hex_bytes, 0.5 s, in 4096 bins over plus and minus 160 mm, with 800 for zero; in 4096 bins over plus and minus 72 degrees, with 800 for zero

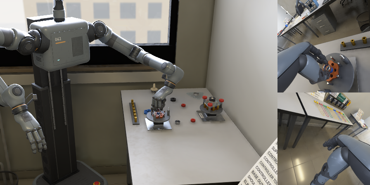R -430 725 1122, 0 100 0, 71 0 -71, 96, tips 17 -13 122, 29 106 123, 6 107 125, -18 107 121. L 124 782 1562, 1 100 -1, 77 0 64, 9, tips 17 -28 123, 25 -64 125, 6 -44 71, -13 -41 63. Base. Camera 883, 1 40 92, 100 -1 0

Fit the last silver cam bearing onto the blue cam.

8008008008008008000008008008008008008008008008008008008007FF80F86D7FC7F2801F0C800800800800800800800800800800800800800800800
